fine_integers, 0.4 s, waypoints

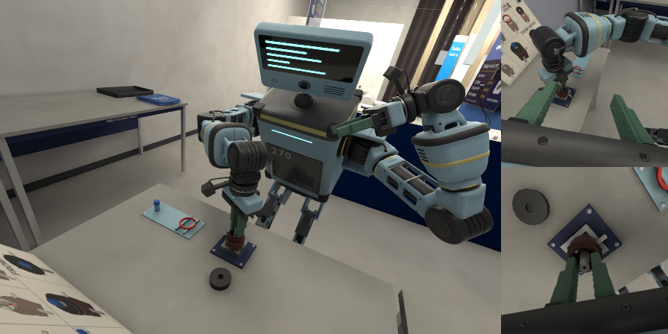R 564 65 77, 0 0 -100, -35 -94 0, 19. L 381 202 353, 40 -76 -50, -91 -35 -20, 73. Base. Camera 947 310 486, -77 -46 -44, -57 81 13
56409,6517,7672,-30890,5531,-49,1859,38107,20213,35262,19116,-14788,12637,7277,0,0,0

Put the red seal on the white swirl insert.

56429,6503,7656,-30886,5548,-23,1859,38111,20216,35265,19115,-14788,12640,1837,9,-1,1
